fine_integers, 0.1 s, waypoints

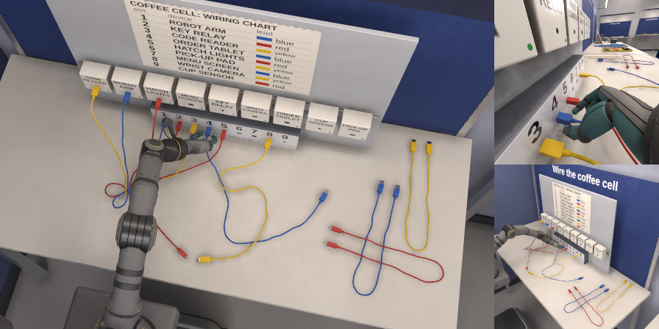R 685 -60 56, 72 -4 -69, -9 -100 -3, 14, tips 12 21 104, 13 58 105, 6 39 55. Base. Camera -35 -337 1755, 36 8 -93, 21 -98 0
68508,-6021,5564,28761,-1547,12393,1429,1165,2116,10378,1299,5759,10478,559,3852,5489,0,0,0

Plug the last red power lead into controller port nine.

67921,-6146,5564,28756,-1566,12381,1539,1204,1937,10473,1296,5851,10574,560,3666,6269,-15,-7,-1
